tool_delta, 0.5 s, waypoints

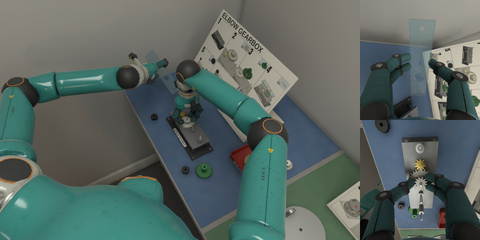R 16 815 591, -1 100 1, 87 0 49, 21, tips 0 -19 145, 12 18 146, -12 18 146. L -84 755 779, 34 58 74, 74 -65 16, 34, tips 0 26 145, 12 -25 146, -12 -25 146. Base. Camera 895, -1 81 58, 100 1 0

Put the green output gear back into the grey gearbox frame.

R481496449500500501515t500493500i500507500m500506500 L500501499501499500485t500480493i500516495m500518494 B500499500
